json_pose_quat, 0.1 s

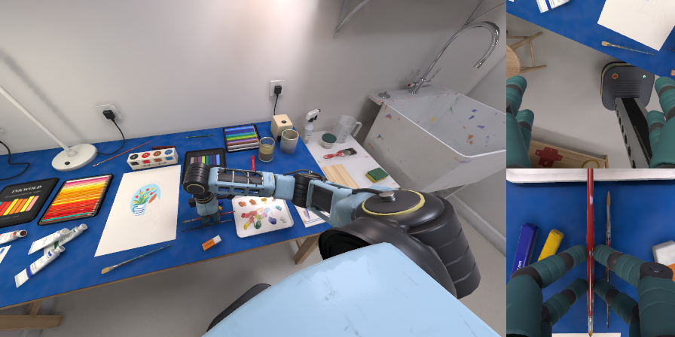R 431 -78 33, 1 0 -100, -92 38 -1, 3, tips 19 -10 130, 19 10 131, -19 10 131, -19 -10 131. L 465 328 404, 0 0 -100, 0 -100 0, 112, tips 19 66 131, 19 -66 131, -19 -66 131, -19 66 131. Base. Head -34 49. Camera 118 -43 613, 54 -37 -75, -56 -83 0
{"right": {"position": [0.431, -0.078, 0.033], "rotation": [0.003, -0.556, 0.831, -0.003], "gripper": 0.003, "thumb": [0.019, -0.010, 0.130], "index": [0.019, 0.010, 0.131], "middle": [-0.019, 0.010, 0.131], "ring": [-0.019, -0.010, 0.131]}, "left": {"position": [0.465, 0.328, 0.404], "rotation": [0.001, 1.000, 0.000, -0.001], "gripper": 0.112, "thumb": [0.019, 0.066, 0.131], "index": [0.019, -0.066, 0.131], "middle": [-0.019, -0.066, 0.131], "ring": [-0.019, 0.066, 0.131]}, "base": [0.000, 0.000, 0.000], "head": [-0.599, 0.852]}

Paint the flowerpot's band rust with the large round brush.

{"right": {"position": [0.431, -0.079, 0.035], "rotation": [0.003, -0.549, 0.836, 0.007], "gripper": 0.000, "thumb": [0.019, -0.007, 0.129], "index": [0.019, 0.005, 0.129], "middle": [-0.019, 0.005, 0.129], "ring": [-0.019, -0.005, 0.129]}, "left": {"position": [0.465, 0.329, 0.404], "rotation": [0.000, 1.000, 0.000, -0.001]}}
